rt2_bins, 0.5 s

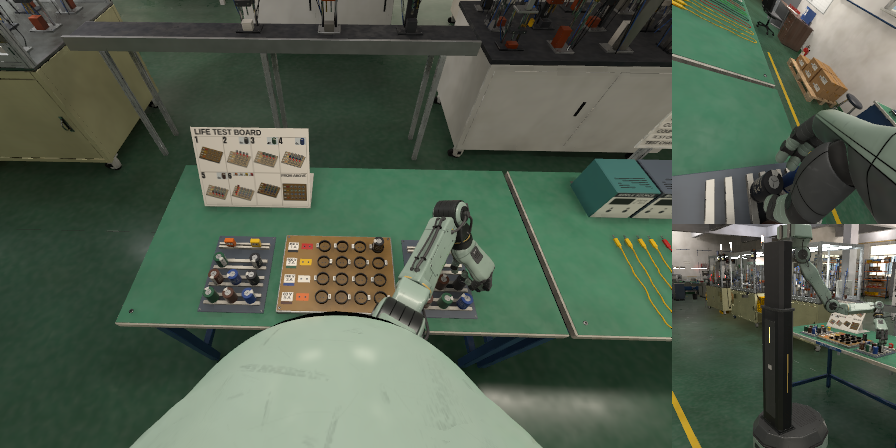R 494 -398 88, 0 0 -100, -66 -75 0, 46, tips 20 24 149, 30 88 150, 8 88 150, -13 48 80. Base. Head 0 55. Camera 102 0 928, 57 0 -82, 0 -100 0

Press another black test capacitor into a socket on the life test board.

0 128 127 107 128 128 128 154 128 128 128 128 128 128 128 128 128 128 128 128 128 128 128 128 128
